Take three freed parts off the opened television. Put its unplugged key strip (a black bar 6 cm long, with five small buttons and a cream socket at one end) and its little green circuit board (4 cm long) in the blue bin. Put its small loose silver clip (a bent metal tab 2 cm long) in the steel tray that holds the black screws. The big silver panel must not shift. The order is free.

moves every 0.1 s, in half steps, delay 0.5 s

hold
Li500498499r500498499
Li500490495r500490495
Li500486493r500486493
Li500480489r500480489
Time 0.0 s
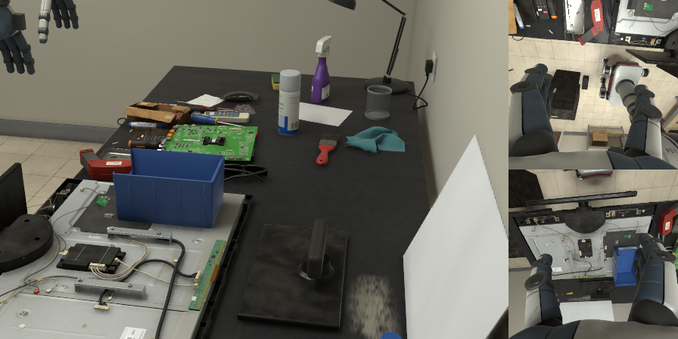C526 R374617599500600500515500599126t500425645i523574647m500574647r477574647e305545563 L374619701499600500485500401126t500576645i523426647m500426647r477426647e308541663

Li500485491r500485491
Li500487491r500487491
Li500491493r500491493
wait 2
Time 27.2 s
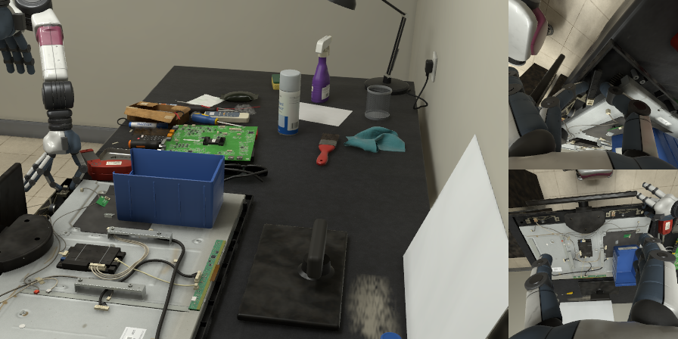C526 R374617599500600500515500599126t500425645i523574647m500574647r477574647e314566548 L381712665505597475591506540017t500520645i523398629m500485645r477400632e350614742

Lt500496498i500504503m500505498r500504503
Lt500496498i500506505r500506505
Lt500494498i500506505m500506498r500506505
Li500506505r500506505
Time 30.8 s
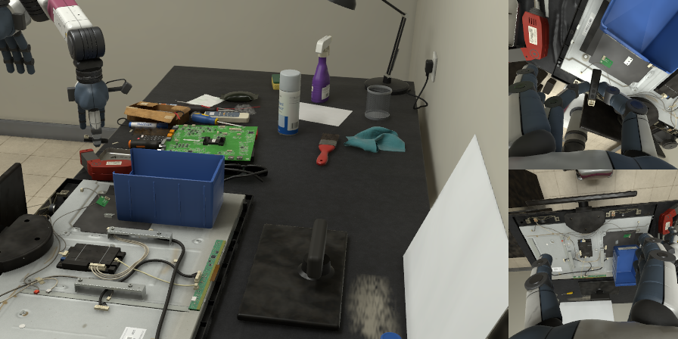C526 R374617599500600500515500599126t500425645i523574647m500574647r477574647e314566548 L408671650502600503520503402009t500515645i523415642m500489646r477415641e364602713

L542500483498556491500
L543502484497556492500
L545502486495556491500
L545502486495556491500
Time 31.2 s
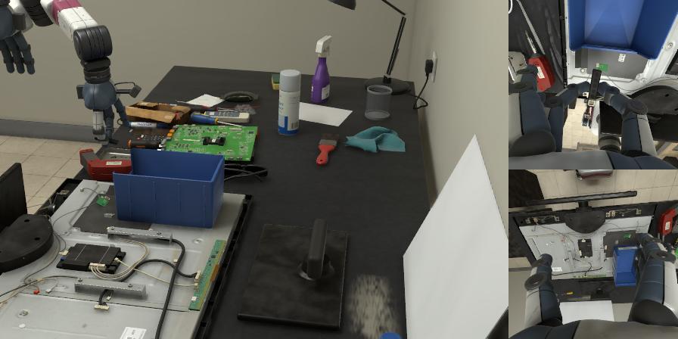C526 R374617599500600500515500599126t500425645i523574647m500574647r477574647e314566548 L416670646506600505478506403009t500515645i523415642m500489646r477415641e367604708

L543502484495556491500
L542502486497556492500
L543502487495556491500
L541506488495556491500
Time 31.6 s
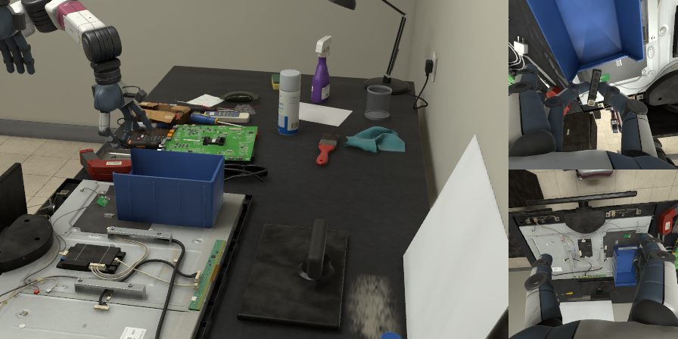C526 R374617599500600500515500599126t500425645i523574647m500574647r477574647e314566548 L425669642512599500440507420009t500515645i523415642m500489646r477415641e370608706

L538512491495558491500
L535514490495558491500
L534522492497552492500
L534548492498534494500
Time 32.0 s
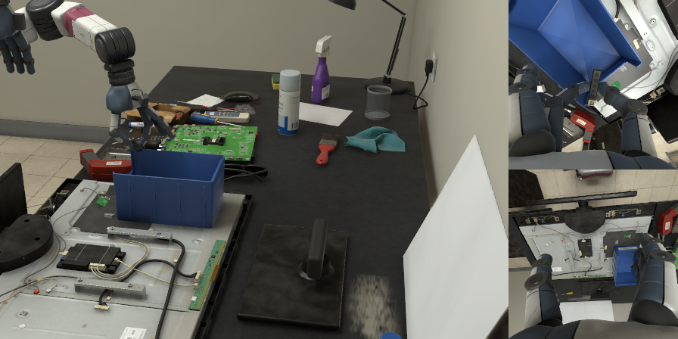C526 R374617599500600500515500599126t500425645i523574647m500574647r477574647e314566548 L435670639516598491413509451009t500515645i523415642m500489646r477415641e372613704

L532576493499516498500
L528588496
L519586498
L514576499
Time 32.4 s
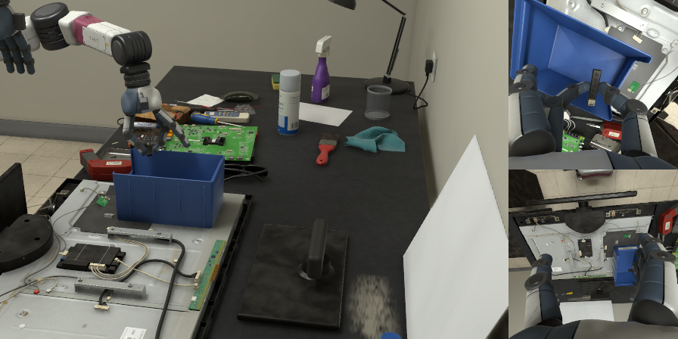C526 R374617599500600500515500599126t500425645i523574647m500574647r477574647e314566548 L443672637516597480401514491009t500515645i523415642m500489646r477415641e375619701

L516564498
L515548496t500497499i500499499m500505498r500499500
L512536496i500497498r500497499
L507526500i500496497r500496498
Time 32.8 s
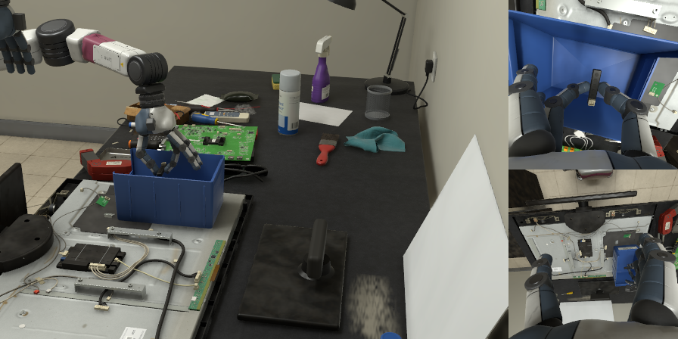C526 R375617599500600500515500599126t500425645i523574647m500574647r477574647e314566548 L449688635514597478401515502009t500515645i523415642m500489646r477415641e378629696

L503522500r500497498
L503518500
L503516500
Li500498499r500498499
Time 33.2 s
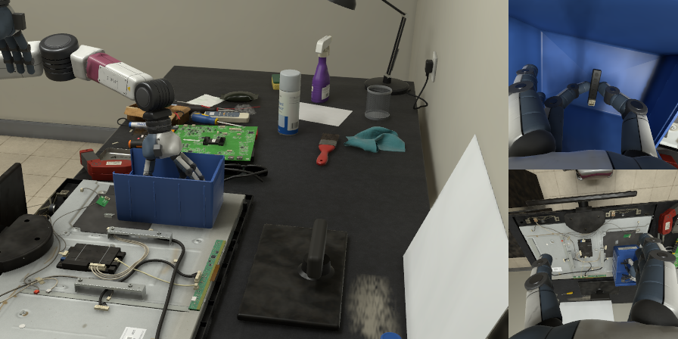C526 R375617599500600500515500599126t500425645i523574647m500574647r477574647e314566548 L452701635514597478401515502010t500516645i523415642m500489646r477414641e379636692

L500504500
hold
hold
Lt500499500m500503499
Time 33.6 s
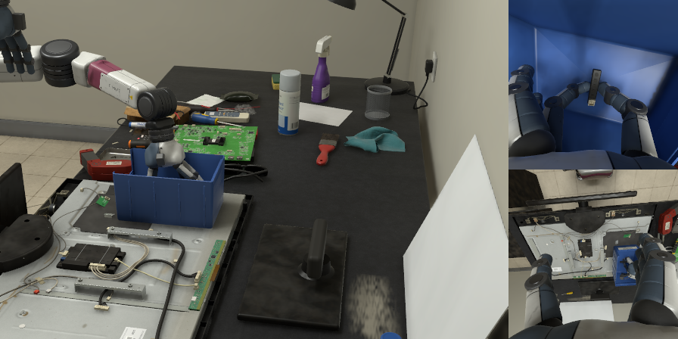C526 R374617599500600500515500599126t500425645i523574647m500574647r477574647e314566548 L453705635514596478401515502010t500516645i523411639m500488646r477411639e379638691

L501502502t500501500m500501500
L501498502t500502500m500499500
L500492500t500503500m500497500
L497476500t500504500m500496500
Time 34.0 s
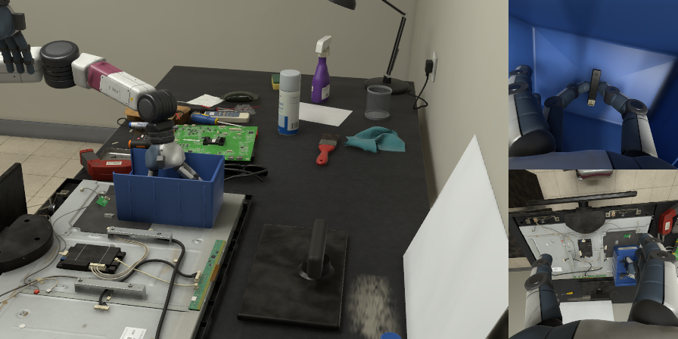C526 R374617599500600500515500599126t500425645i523574647m500574647r477574647e314566548 L453706635514596478401515502010t500515645i523409638m500488646r477409638e379638691

L493458500t500505500i500497498m500495500r500497498
L482442503i500493495m500496500r500493495
L472432506i500491493m500497500r500491493
L471420505500500500500i500492494m500498500r500492494
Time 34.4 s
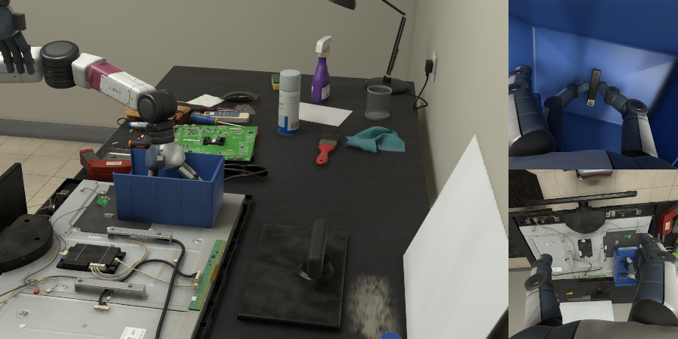C526 R375617599500600500515500599126t500425645i523574647m500574647r477574647e314566548 L453705635514597478401515502012t500516645i523409638m500487646r477409638e379638691

L476414501i500494496
L482416499r500497497
L484426499i500499499
L490442500
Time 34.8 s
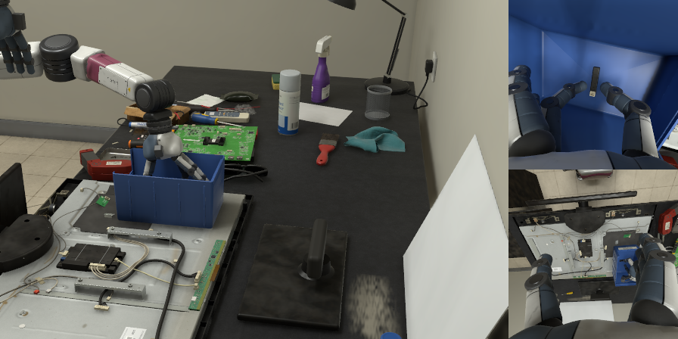C526 R374617599500600500515500599126t500425645i523574647m500574647r477574647e314566548 L451696635515596478401516502021t500521645i523405635m500482646r477405635e378631697

L493460500i500498498r500499499
L497480500
hold
hold
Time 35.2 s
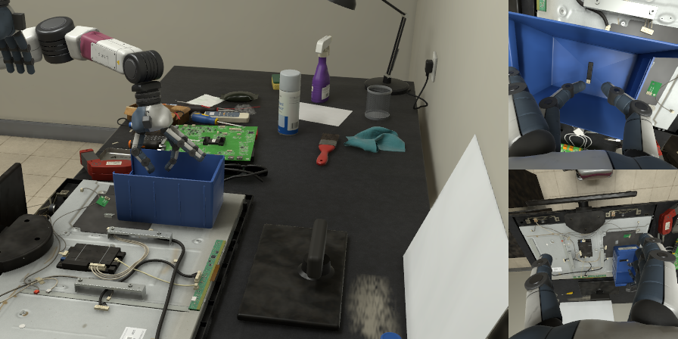C526 R374617599500600500515500599126t500425645i523574647m500574647r477574647e314566548 L446678636515596478401516502024t500522645i523399630m500481646r477399630e376622700

hold
Lm500499500
Lt500508503m500492503
Lt500522505m500475505
